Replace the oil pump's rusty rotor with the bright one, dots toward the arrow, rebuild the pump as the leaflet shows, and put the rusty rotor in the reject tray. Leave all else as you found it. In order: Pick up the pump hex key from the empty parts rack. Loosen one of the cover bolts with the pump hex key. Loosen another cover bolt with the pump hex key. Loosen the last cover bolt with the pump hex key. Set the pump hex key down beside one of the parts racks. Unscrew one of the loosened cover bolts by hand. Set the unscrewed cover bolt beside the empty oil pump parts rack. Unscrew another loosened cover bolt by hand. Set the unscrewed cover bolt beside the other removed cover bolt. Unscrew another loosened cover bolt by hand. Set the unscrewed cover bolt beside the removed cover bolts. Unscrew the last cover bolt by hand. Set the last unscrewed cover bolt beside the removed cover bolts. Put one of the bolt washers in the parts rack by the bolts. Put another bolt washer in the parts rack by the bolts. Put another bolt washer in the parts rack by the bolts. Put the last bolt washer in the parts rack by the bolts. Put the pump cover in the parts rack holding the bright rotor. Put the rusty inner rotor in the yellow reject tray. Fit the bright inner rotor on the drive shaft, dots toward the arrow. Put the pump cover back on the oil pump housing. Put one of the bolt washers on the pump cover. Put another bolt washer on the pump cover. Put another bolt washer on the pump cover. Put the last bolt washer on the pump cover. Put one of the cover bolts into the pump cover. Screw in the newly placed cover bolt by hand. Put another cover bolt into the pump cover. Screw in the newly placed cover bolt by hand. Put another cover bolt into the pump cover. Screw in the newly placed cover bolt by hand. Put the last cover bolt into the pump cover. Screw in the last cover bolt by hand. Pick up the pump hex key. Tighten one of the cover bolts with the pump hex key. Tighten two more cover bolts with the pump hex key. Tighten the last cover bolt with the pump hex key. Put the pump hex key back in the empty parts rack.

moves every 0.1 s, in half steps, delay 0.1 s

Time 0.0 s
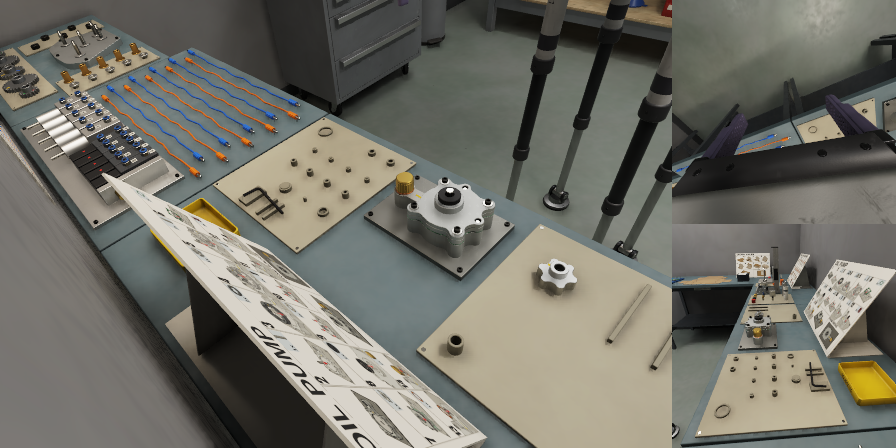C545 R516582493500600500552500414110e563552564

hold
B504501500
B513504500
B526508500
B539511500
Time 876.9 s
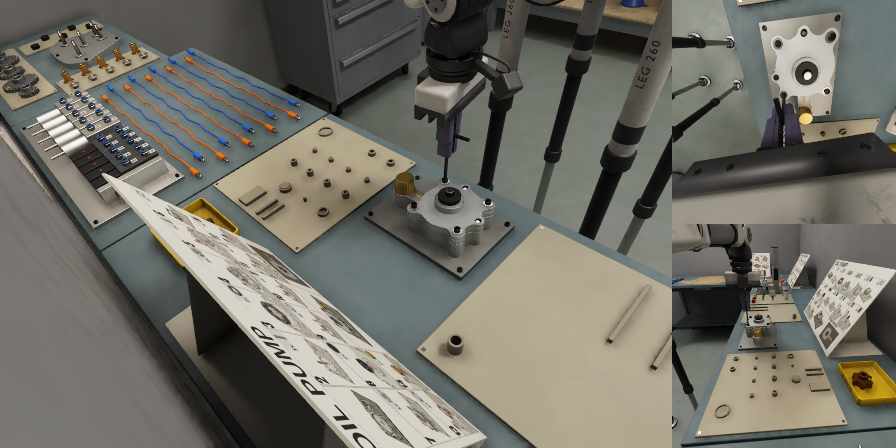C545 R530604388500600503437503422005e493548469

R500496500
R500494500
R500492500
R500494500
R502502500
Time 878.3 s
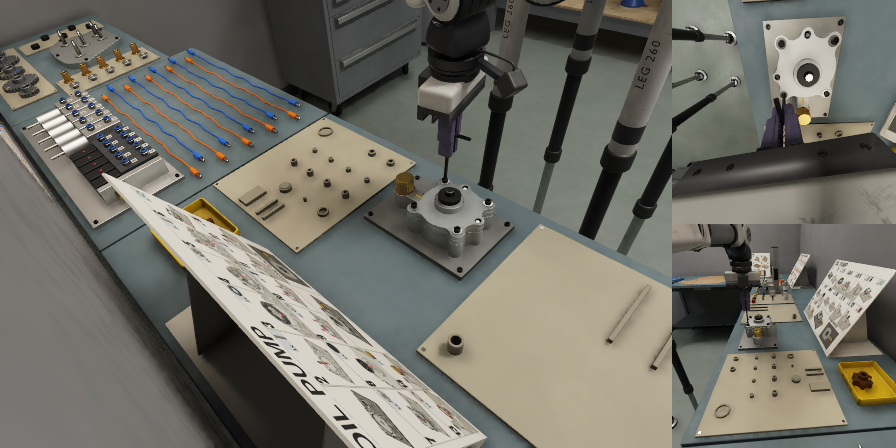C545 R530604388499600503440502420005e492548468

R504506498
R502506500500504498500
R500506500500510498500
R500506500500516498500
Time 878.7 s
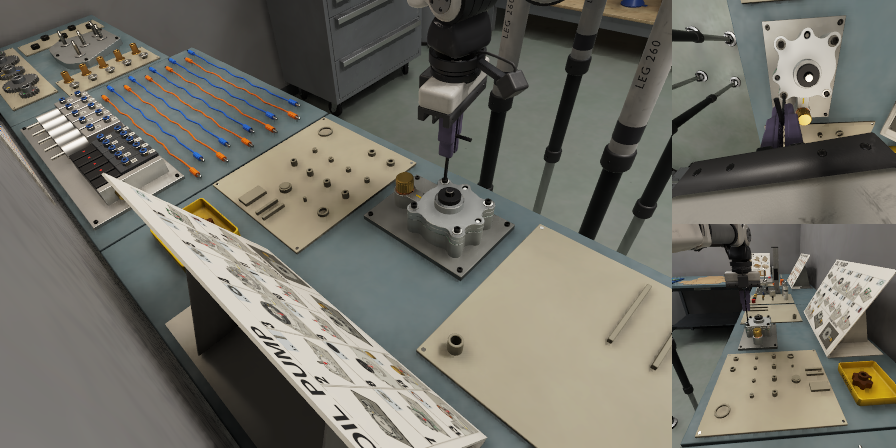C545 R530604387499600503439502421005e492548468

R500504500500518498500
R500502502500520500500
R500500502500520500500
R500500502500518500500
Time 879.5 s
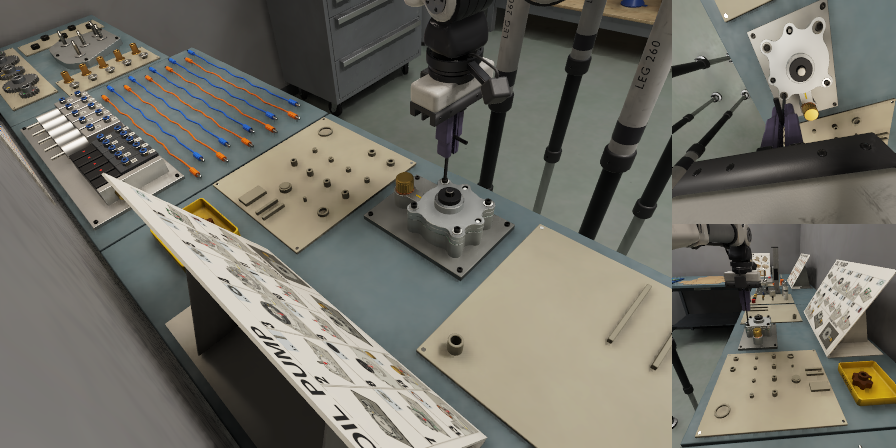C545 R530604387500600503419502441005e493547469

R500500500500518500500
R500498500500516500500
R500496500
R500492500
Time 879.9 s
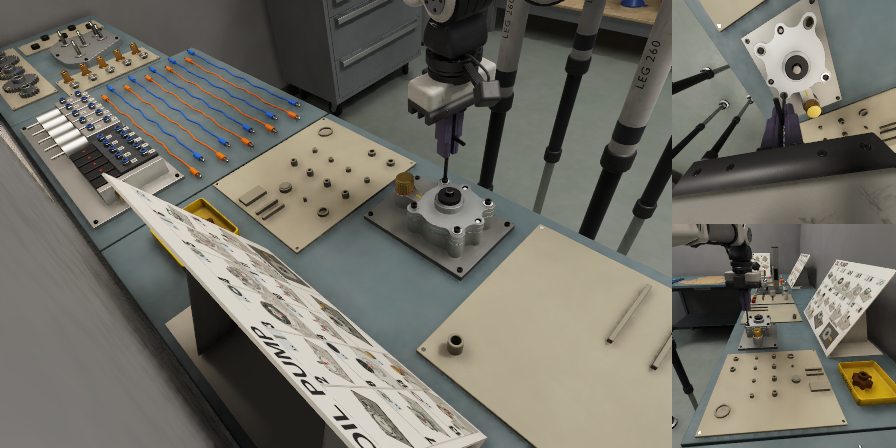C545 R530604387501600503413502451005e493545469

R500490500
R502494500
R502502498
R504504498
R504504498
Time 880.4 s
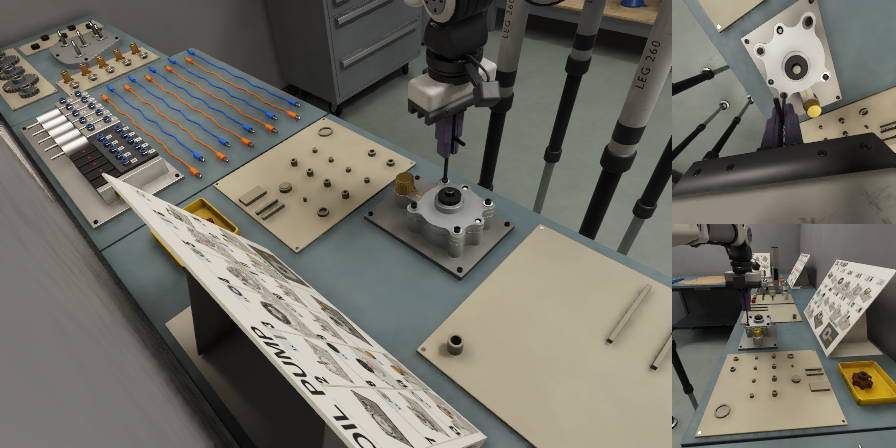C545 R530604387501600503413502451005e493545469

hold
R500500500
hold
R500500502
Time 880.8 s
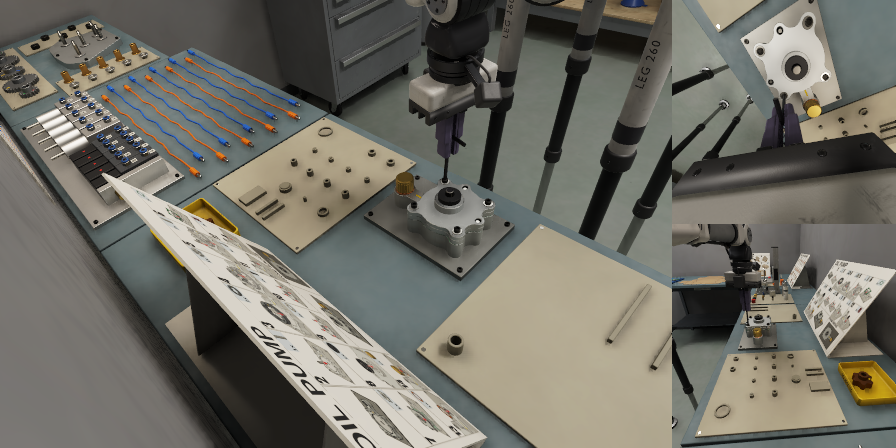C545 R530604387500600503413502451005e493545468

R500500500
R502500500
R502500498
R504500498
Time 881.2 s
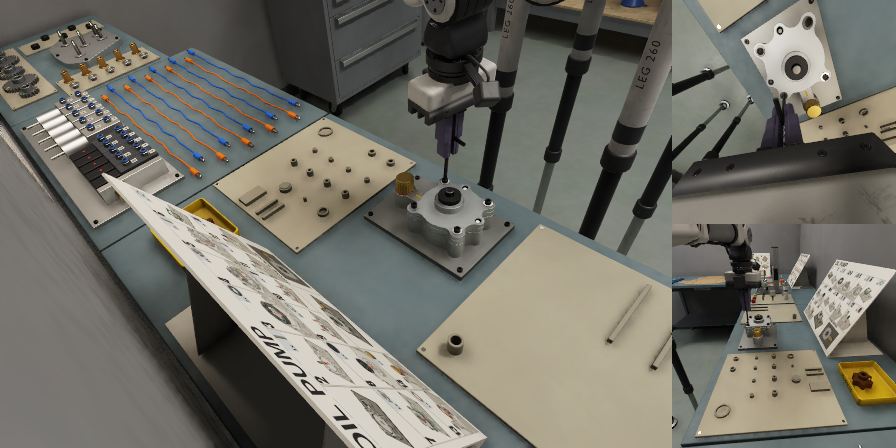C545 R530604387501600503413502451005e493545469

R502500498500496498500
R500498498500488498500
R498498500500484498500
R500500500498482500500
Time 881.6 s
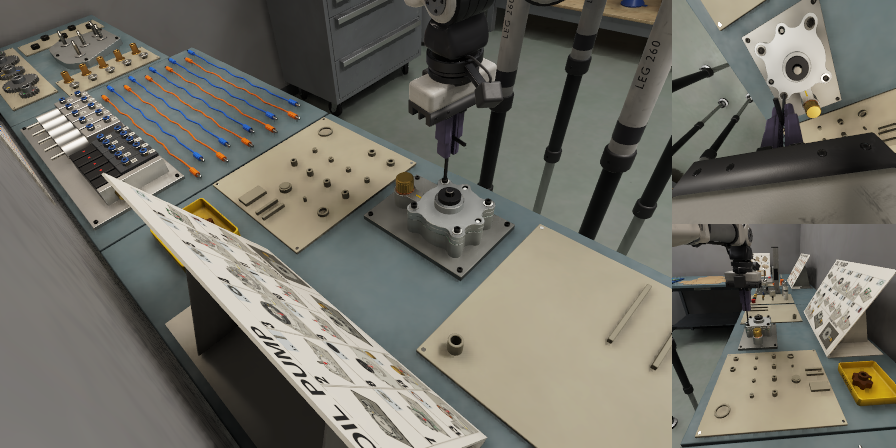C545 R530604387501600503415502447005e493545468

R500502500498482500500
R500502500500482500500
R498504500500482500500
R498506500500480500500
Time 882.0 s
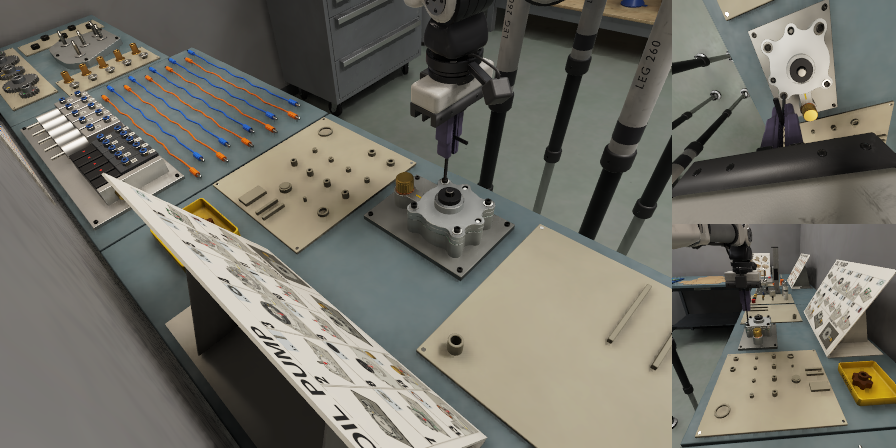C545 R530604387501600503423502436005e493546468

R498504500500480500500
R502500500500482502500
R500498500500482502500
R500498500500480500500
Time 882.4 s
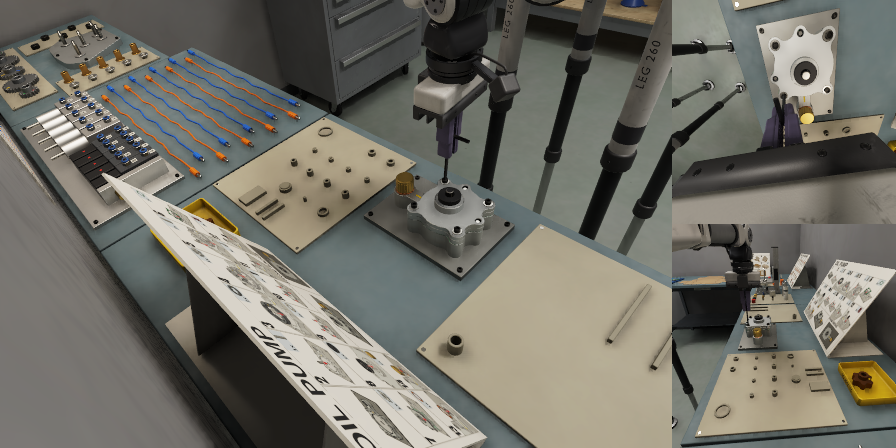C545 R530604387500600503433502426005e493547468

R500496500500486500500
R500494500
R500492500
R500488500
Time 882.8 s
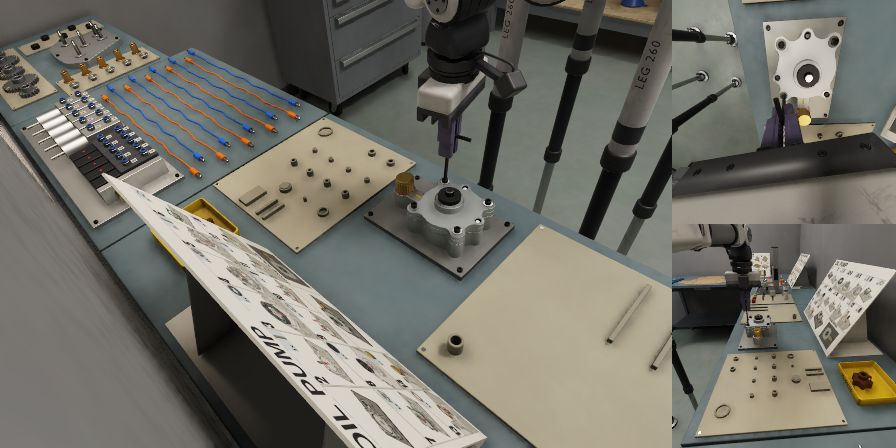C545 R530604387500600503440502420005e492548468

R500494500
R500502498
R500506496
R500506496
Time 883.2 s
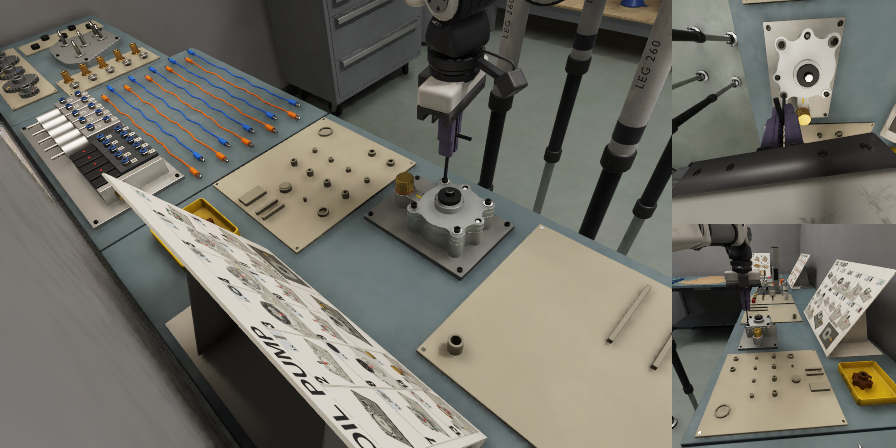C545 R530604387500600503440502420005e492548468

hold
R500500500
R500498502
hold
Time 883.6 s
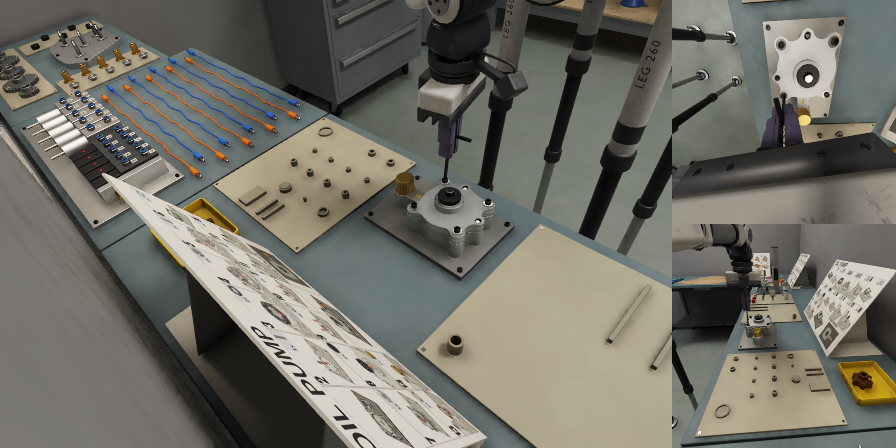C545 R530604387500600504440503420005e492548467

R500500500
R500500498500498500500
R500500496
hold
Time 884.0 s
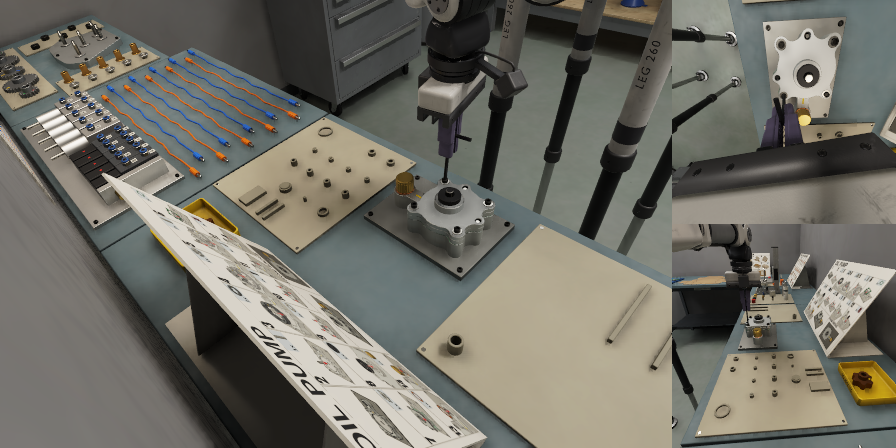C545 R530604387500600503441502420005e492548468

R500502498498504500500
R500504500498512500500
R500504500498518500500
R502504500498518500500
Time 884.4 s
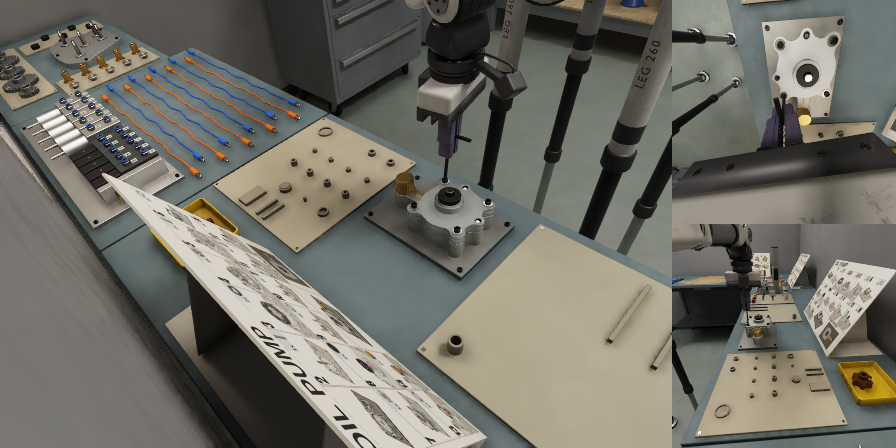C545 R530604387500600503438503422005e492548467

R502502500500518500500
R502500502500518500500
R500500502500520498500
R500500502500520498500
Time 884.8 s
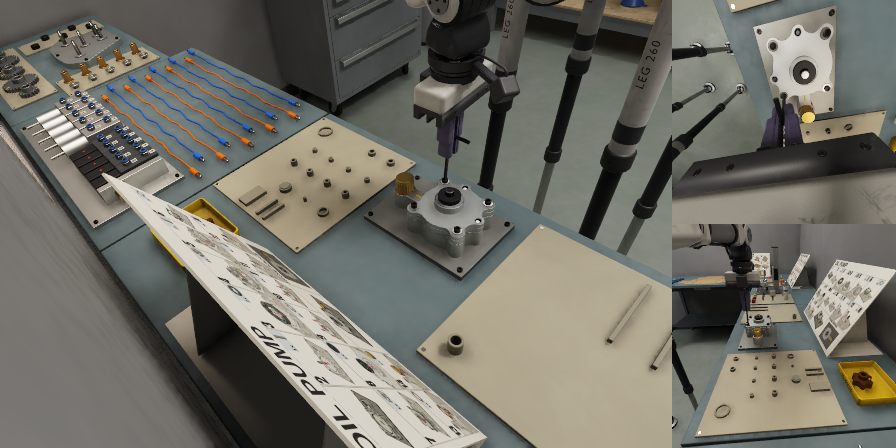C545 R530604387500600503427502431005e493546468

R502500502500518500500
R502500502500518500500
R500500498502520500500
R498500498502520498500
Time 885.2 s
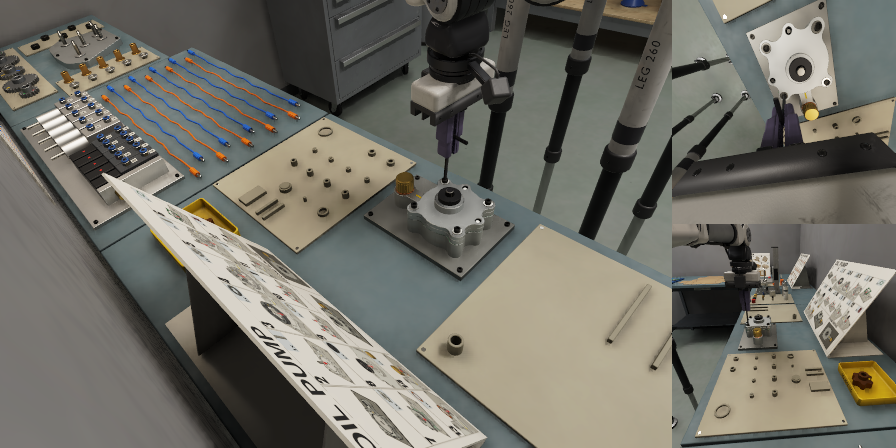C545 R530604387500600502419501442005e493545469

R498498500500514498500
R500496500
R502492500500502502500
R502490500
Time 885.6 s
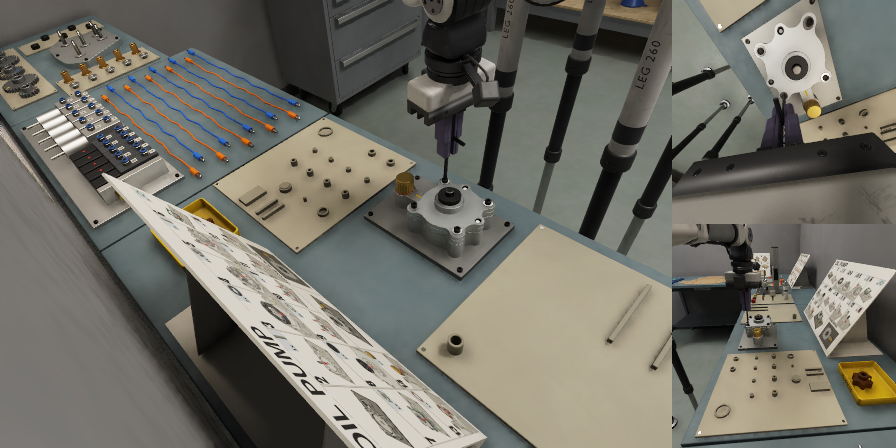C545 R530604387502600503413503450005e493545469

R500494500
R498502500
R498504498
hold
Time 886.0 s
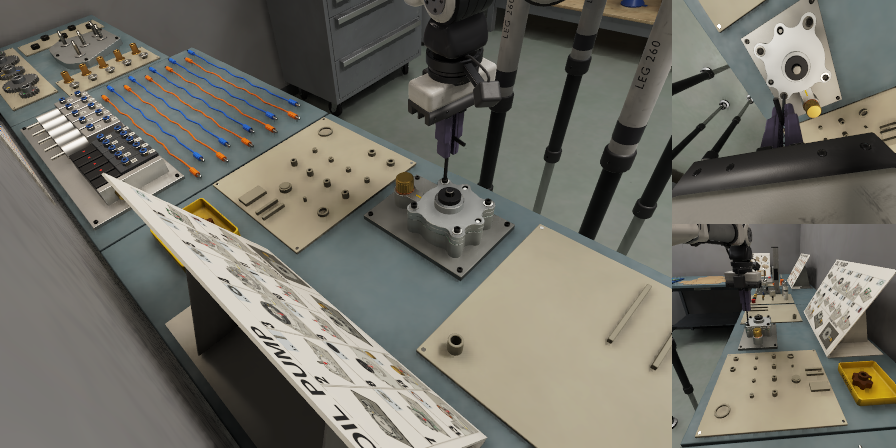C545 R530604387501600503413502450005e493545469

R498502498
R498500498
R500500500
hold
